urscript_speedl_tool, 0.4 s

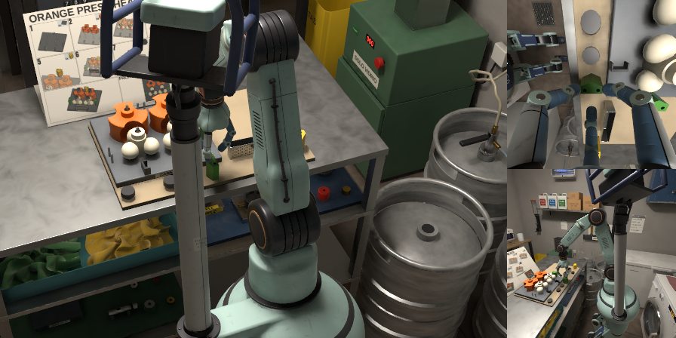R -45 1343 1485, 0 100 0, 13 0 99, 38, tips 0 -27 147, 24 14 147, -23 13 146. Base. Camera 1444, 3 69 73, 100 -4 0

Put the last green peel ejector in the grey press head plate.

speedl(in_tool([-0.001, -0.002, 0.050, 0.00, 0.00, 0.00]), a=5)
rq_move(180)
set_thumb([0.000, -0.005, 0.000])
set_index([0.003, 0.003, 0.000])
set_middle([-0.005, 0.001, -0.001])
set_base([0.000, 0.000, 0.000])
